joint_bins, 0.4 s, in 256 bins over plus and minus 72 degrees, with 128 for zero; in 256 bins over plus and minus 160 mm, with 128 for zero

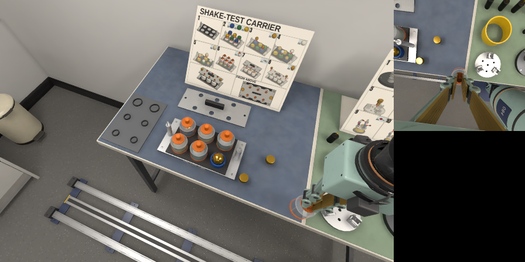R joints 30 18 132 0 31 60, 480 -257 117, 0 0 -100, -100 0 0, 15. Torso joints 59. Base. Camera 713 -27 680, 20 -47 -86, -92 -39 0

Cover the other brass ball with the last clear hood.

126 123 118 128 143 130 13 128 128 128 128
